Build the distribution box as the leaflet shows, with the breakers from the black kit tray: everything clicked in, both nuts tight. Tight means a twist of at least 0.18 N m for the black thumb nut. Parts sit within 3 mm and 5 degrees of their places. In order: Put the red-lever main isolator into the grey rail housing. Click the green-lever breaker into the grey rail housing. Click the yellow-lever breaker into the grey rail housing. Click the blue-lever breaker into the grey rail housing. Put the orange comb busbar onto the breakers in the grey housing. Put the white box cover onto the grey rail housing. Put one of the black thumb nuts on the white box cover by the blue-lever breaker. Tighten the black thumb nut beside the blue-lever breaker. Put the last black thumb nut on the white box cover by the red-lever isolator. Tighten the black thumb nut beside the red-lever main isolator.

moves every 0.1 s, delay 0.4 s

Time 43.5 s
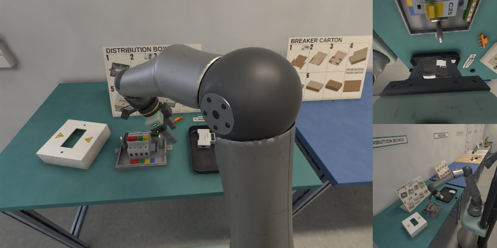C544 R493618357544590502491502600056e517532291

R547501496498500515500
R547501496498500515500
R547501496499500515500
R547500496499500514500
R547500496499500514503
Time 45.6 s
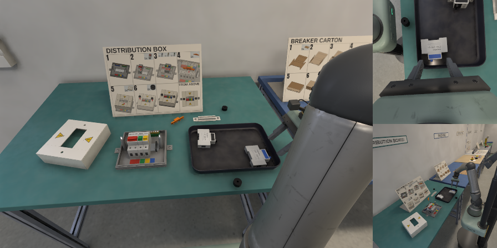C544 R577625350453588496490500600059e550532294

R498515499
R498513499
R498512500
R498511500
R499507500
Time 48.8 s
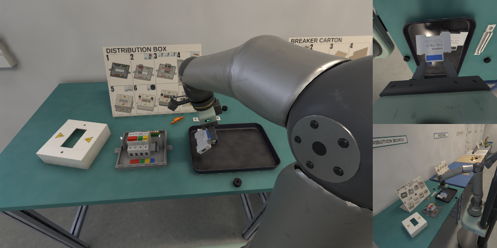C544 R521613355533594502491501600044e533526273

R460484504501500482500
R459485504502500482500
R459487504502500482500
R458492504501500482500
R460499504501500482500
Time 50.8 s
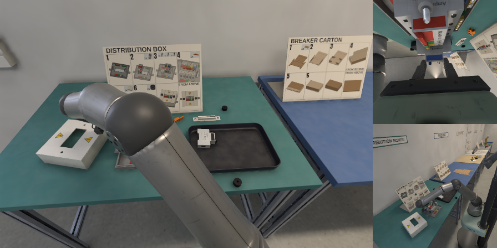C544 R470613359588547507492500600044e483552301

R500510500
R500509500
hold
R500501500
hold
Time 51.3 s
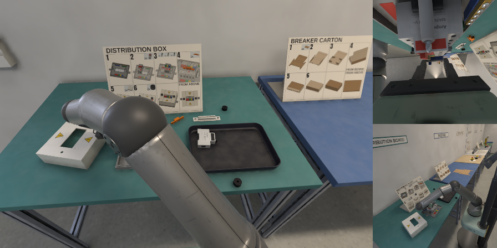C544 R469619359588547507492500600044e481555303

R500501500
R500501500499500500510
R500501500499500500509
R500501500
hold
R500501500
R501505500
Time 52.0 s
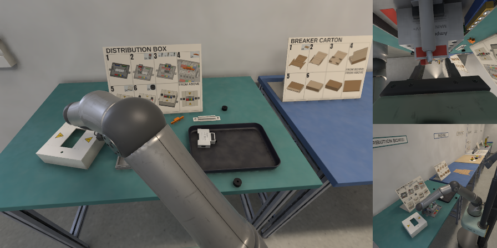C544 R469621359588546506492501600054e480556303

R503509500
R503510500
R501511500
R500511500
R499511500
R499511500
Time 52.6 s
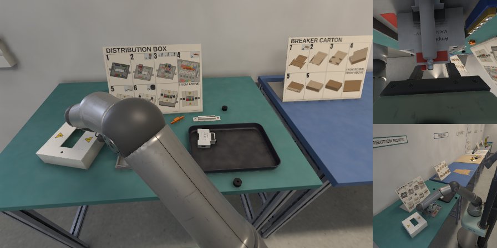C544 R470623359588546506492501600053e480556303

R500510500
R500502500499499502500
R500493500
R500479500
R500471500
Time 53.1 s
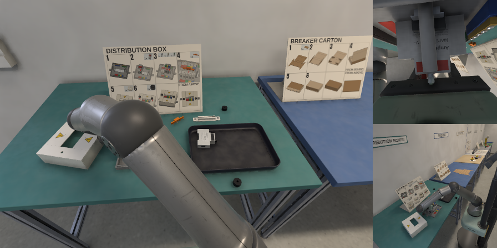C544 R470626359589545507493500600053e479558304

R500481500
R500494500
hold
hold
R501492504498501503500
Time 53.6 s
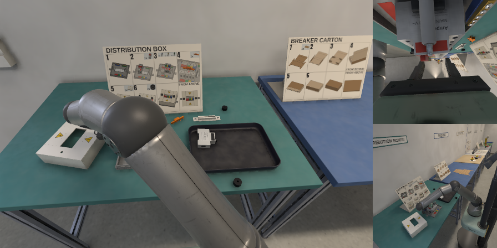C544 R470618359588546507492501600053e481554302

R504486509496502508497
R509491518494502512500
R511502525493502514500
R512508529493502515500
R512510529493502516496
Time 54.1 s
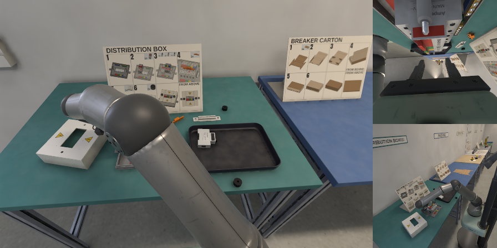C544 R470614360587550505493503600051e483553302

R512511528493502516500
R512512528493502516500
R512513528493501516500
R512513529494501516497
R511511528494501517500
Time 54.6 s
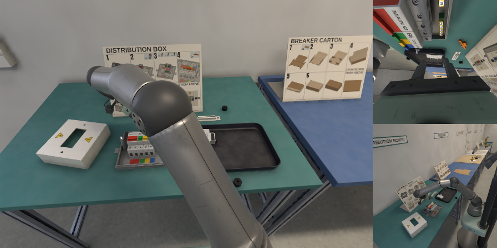C544 R476615373572570495494513599046e491552310

R510511528494501517500e522512526
R511511528494501516500
R511511527495501516497
R510510523496501513500
R508507519497497510500
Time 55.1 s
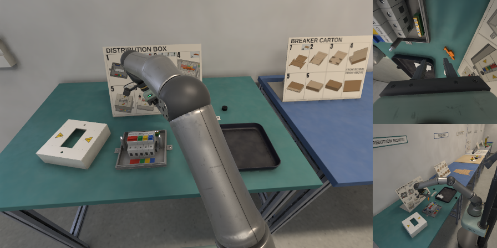C544 R482623390544588482490525596043e500556322

R504504511493479510500
R501501503490459513500
R500501500489450514500
R500500500488449514500
R500500500488449514500
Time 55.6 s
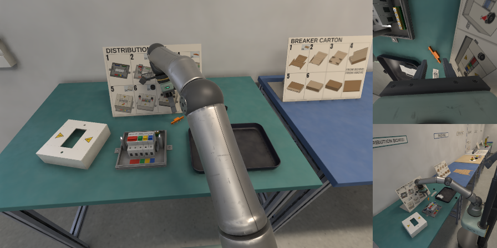C544 R487627402523594474483530594040e510565334

R500500500488448514500
R500499499488449514500
R500501500488449514500
R501500500488449514500
R500500500489452513500e509504506
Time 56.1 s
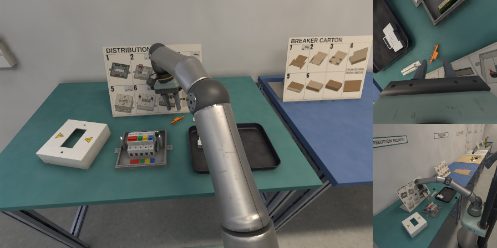C544 R487628403522594474408529527040e514567337

R500500500493471508500
R500500500497490503500
hold
hold
R501507499502501501497
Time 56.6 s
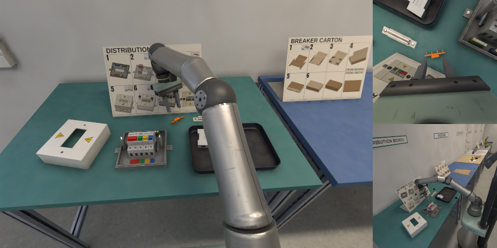C544 R487628403522594474421502438040e518568339

R501515498504501503500
R502516498504501503500
R502515498503500502500
R501514498
R501512499501500501500
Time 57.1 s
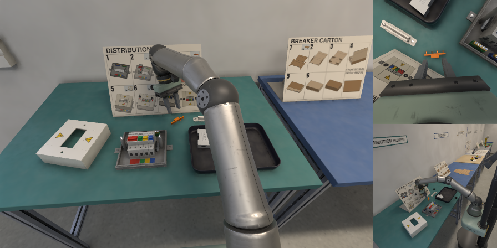C544 R488630403521595475423500436037e520568339

R501511500
R501510499
R500507500
hold
hold
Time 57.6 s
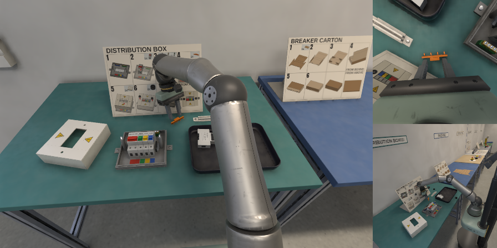C544 R488638402518596479423500436037e523564338

R500500499500500500478
hold
hold
hold
hold
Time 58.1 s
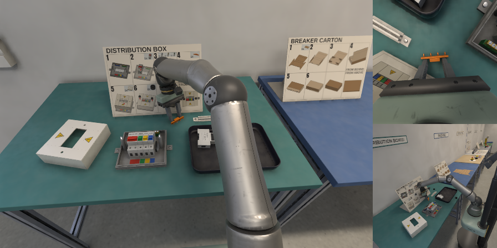C544 R488640402518596479423500436037e524565338

hold
R500489499
R499478498501500500500
R496474493506502500500
R494476489511504500500
R492478485515505501500
R491482484517505502500
R491484482517505502500
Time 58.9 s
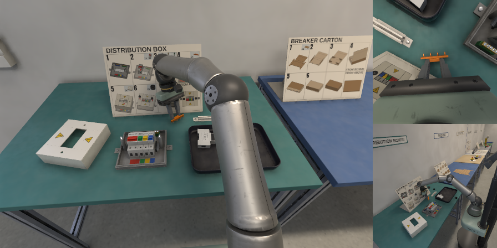C544 R488637401518596479423501436025e524563336

R490485482517505502500
R490486481517505503500
R490486480516505504500
R490487480516505504500
R489488480516505504500
